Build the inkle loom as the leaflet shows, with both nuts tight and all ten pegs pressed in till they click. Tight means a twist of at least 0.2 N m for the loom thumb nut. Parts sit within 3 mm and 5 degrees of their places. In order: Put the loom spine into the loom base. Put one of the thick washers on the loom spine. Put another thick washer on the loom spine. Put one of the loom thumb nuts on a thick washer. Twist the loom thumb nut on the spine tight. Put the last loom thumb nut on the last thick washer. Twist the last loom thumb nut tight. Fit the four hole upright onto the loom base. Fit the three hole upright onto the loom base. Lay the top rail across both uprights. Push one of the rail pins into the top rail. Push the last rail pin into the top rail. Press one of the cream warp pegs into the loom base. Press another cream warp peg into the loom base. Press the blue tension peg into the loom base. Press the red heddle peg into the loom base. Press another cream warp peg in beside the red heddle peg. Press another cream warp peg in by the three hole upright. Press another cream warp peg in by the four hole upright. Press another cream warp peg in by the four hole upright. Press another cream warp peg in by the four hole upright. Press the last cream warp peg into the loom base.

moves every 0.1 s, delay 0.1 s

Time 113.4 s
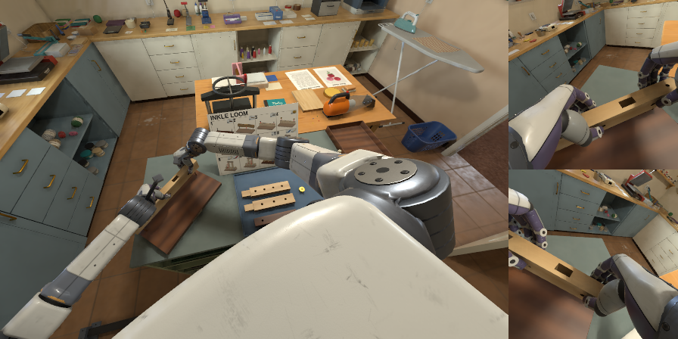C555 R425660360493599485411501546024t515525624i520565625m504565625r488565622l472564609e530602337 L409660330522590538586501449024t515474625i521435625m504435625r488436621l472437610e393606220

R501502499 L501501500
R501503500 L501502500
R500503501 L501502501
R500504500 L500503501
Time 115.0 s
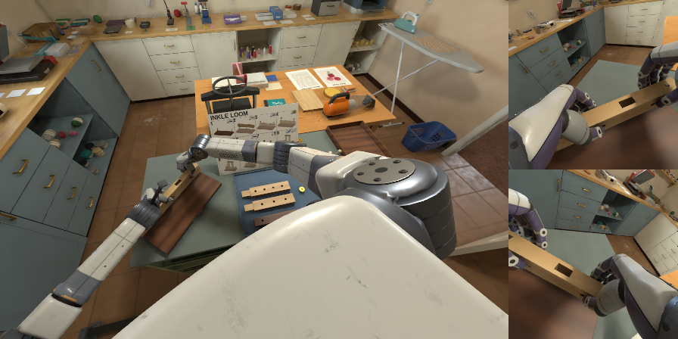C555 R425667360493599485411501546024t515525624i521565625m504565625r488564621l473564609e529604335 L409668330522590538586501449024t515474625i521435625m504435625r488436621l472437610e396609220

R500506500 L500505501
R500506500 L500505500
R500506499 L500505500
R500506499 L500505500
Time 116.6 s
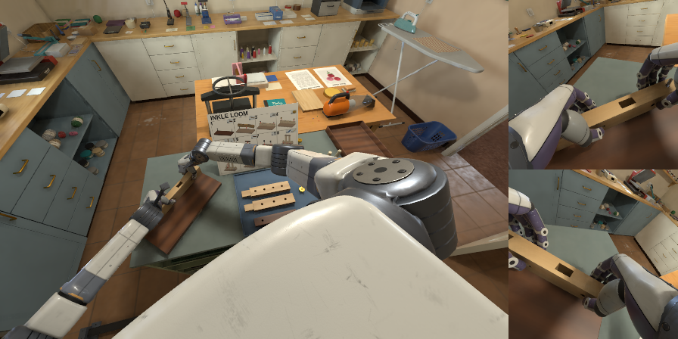C555 R425672359493599485411501546029t515523625i521567625m504567625r488566622l472565610e527606333 L409673330522589539586501449029t514477625i520433625m504433625r487434621l473435610e398610221

Rt500494500i500509500r500510500l500512500 Lt501507500i500492500m500492501r500490500l500488500
Rt500498500i500504500 Lt500502500l500493499
Rm500501500 Lt500499500m500499500
hold
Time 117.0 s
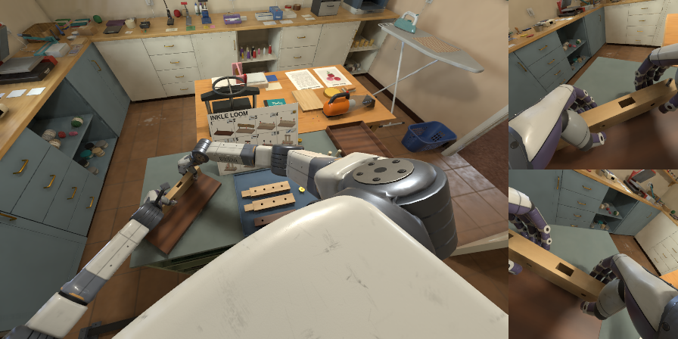C555 R425673359493599485411501546047t515515625i521578626m504578625r487577622l472580610e527606333 L409673330522590539586501449047t515486624i521423625m504423626r487423621l472421610e398610221

R500499501 L500498500t500499500
R500496501 L500493500
R500492500 L500485500
R500485500 L498477499501500500500
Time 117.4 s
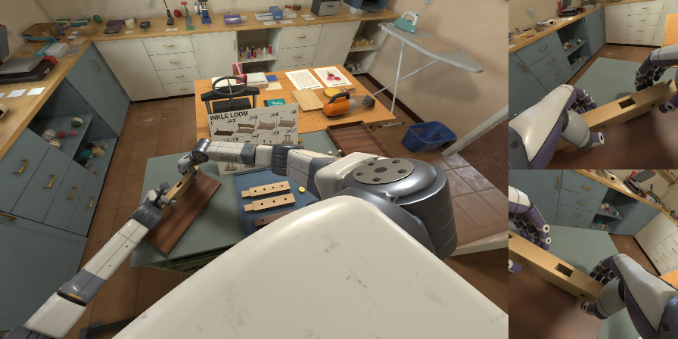C555 R425672360493599485411501546046t515516625i521577626m504577625r487578622l472580610e527606333 L409672330522590539586501449046t515484624i521423625m504423625r487422621l472420609e397610221

R500479500 L491472493505500501500
R500473501 L477473481513500503500
R500473500e505489510 L464478469520500504500e486494443
R499477499 L455483462526501505500e494497433
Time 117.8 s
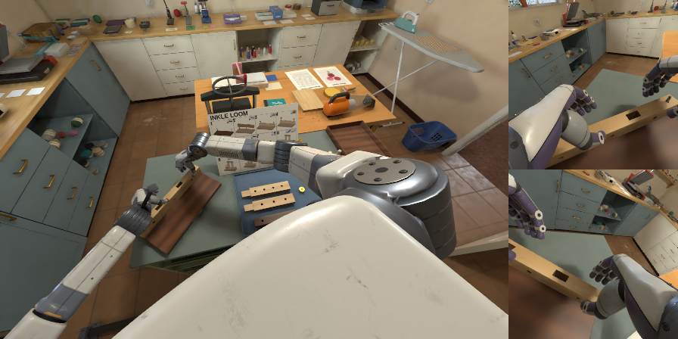C555 R425663360493599485411501546046t515516625i521577626m504577625r487578622l472580610e529604335 L403661326519585549586509450046t515484624i521423625m504423625r487422621l472420609e393607213

R500484499 L454485461527501505500
L460490464523501505500
L466492470520501504500
R500500501 L471494475518501504500e537524465
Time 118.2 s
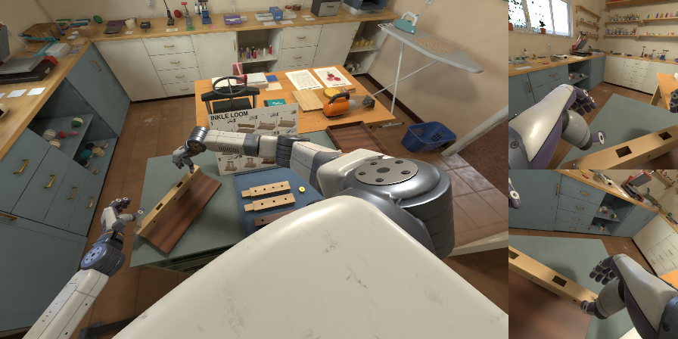C555 R425658360493599485411501546046t515516625i521577626m504577625r487578622l472580610e531601338 L386654313515566574584531456046t515484624i520423625m504423625r487422621l472420609e395608189

L478497479514501503500e541526476
L485498486509500502500e543528488
L490495495508501501500e558537503
L489500491506500501500e575543514
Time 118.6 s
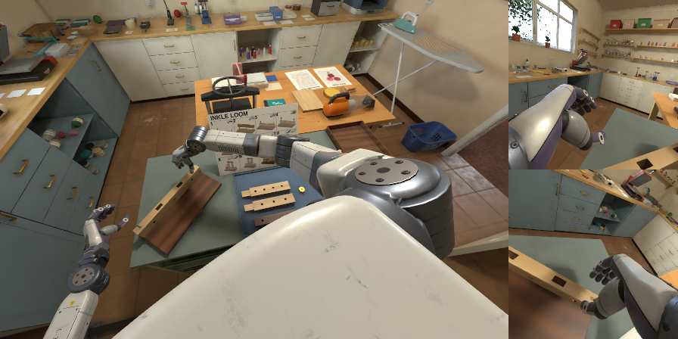C555 R425657360493599485411501546046t515516625i521577626m504577625r487578622l472580610e530601338 L378651306513553584582542461046t515484624i520423625m504423625r487422621l472420609e409617179

L488506486504499500500e573536521
L489504485504498501500e557524524
L489500489506499501500
L489499490506500502500
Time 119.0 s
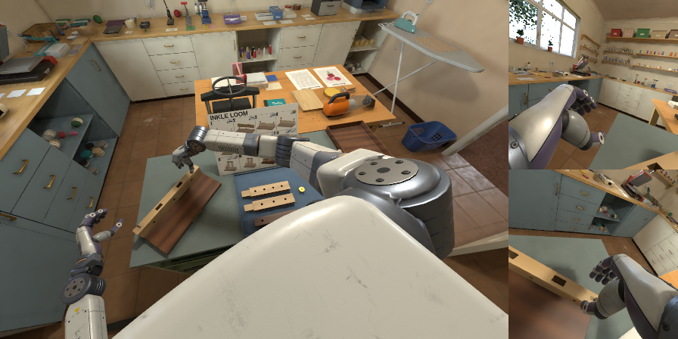C555 R425657360493599485411501546046t515516625i521577626m504577625r487578622l472580610e530601338 L373652301513547587582545464046t515484624i520423625m504423625r487422621l472420609e434631186

L489498491506500502500
L488498490507500501500e506502510
L483498485510500502500e502501511
L480497482511500502500e498501511
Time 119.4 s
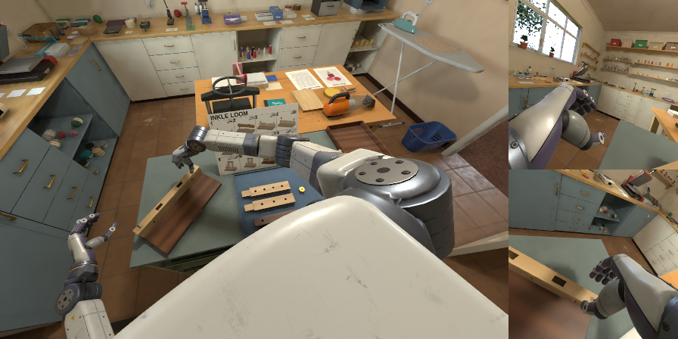C555 R425657360493599485411501546046t515516625i521577626m504577625r487578622l472580610e530601338 L370651298512540591581549467046t515484624i520423625m504423625r487422621l472420609e442633192

L485498487508500502500e498501508
Le498500503
R500500500
hold
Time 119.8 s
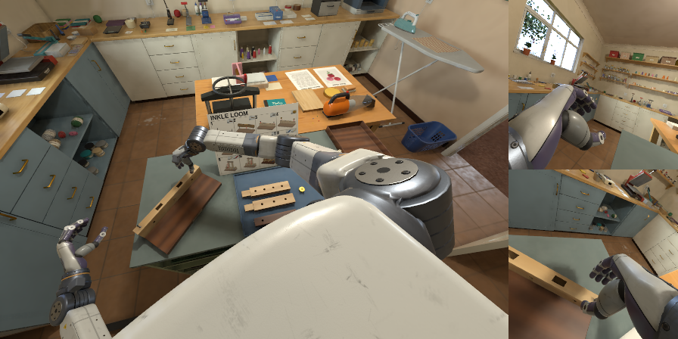C555 R425657360493599485411501546046t515516625i521577626m504577625r487578622l472580610e530601338 L364650293511530595579555473046t515484624i520423625m504423625r487422621l472420609e441633195

hold
hold
hold
L499502500
L499502500
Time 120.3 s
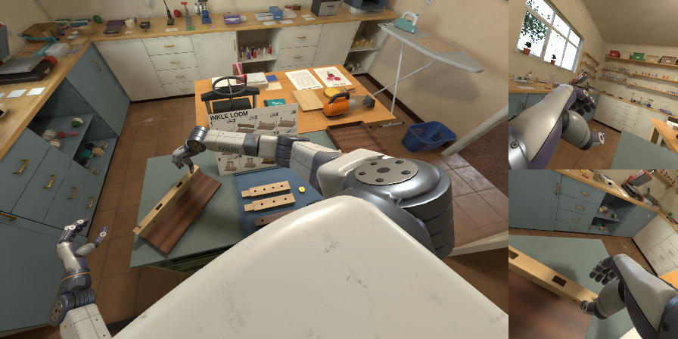C555 R425658360493599485411501546046t515516625i521577626m504577625r487578622l472580610e530601338 L364650293511531594579555473046t515484624i520423625m504423625r487422621l472420609e441633195

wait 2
L500500500
Rt500497500i499504501m500496498r500499500
Rt500489501i498514501m500480487r500485494l501495500
Rt500479500i496521500m501472471r502467476l504475491
Rt500478499i495520498m502472458r502465457l507459471
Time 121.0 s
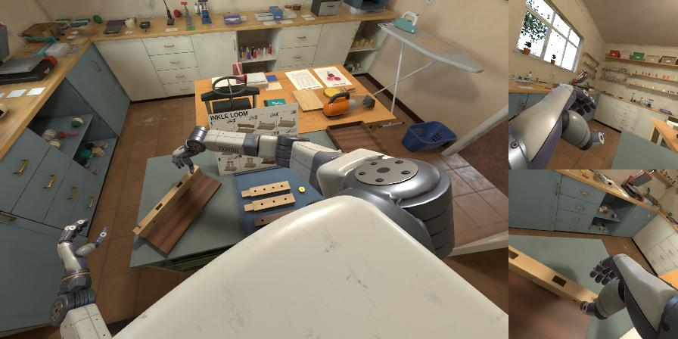C555 R425658360493599485411501546049t515513625i520582627m504571622r487575621l473579610e530601338 L364650293511531594579555473046t515484624i520423625m504423625r487422621l472420609e441633195

Rt500482497i496515497m502486464r504478454l505467457
Rm501495478r502493472l504486462
Rr500499489l501499478
Rm500499497
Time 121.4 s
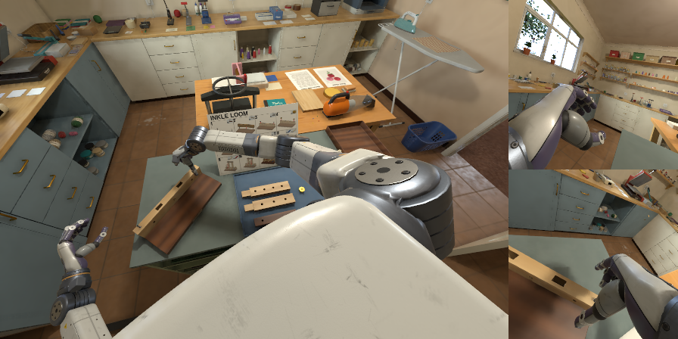C555 R425658360493599485411501546068t515490624i515604624m506544580r490540575l478538575e530601338 L364650293511531594579555473046t515484624i520423625m504423625r487422621l472420609e441633195

Rr500501496l501500496
hold
R501500499t500508502i500496502
R509502493500498500500t501516501i500489502
